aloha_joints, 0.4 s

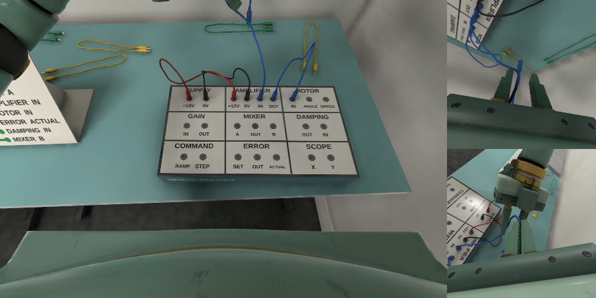R joints 102 25 -64 63 149 -94 109, 627 -45 349, -4 81 -58, 67 45 59, 3. L joints 92 19 -63 83 103 -86 22, 629 -13 254, 29 -55 -78, 89 46 0, 29. Torso joints 219. Base. Head 0 66. Camera 179 1 499, 40 0 -91, 0 -100 0
[1.612, 0.330, -1.104, 1.448, 1.800, -1.510, 0.379, 0.27, 1.779, 0.433, -1.120, 1.103, 2.606, -1.643, 1.904, 0.02, 0.219, 0.000, 0.000, 0.000, 0.001, 1.154]

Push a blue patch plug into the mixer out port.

[1.547, 0.204, -1.127, 1.305, 1.669, -1.404, 0.303, 0.36, 1.779, 0.434, -1.120, 1.104, 2.606, -1.642, 1.904, 0.00, 0.219, 0.000, 0.000, 0.000, 0.001, 1.153]
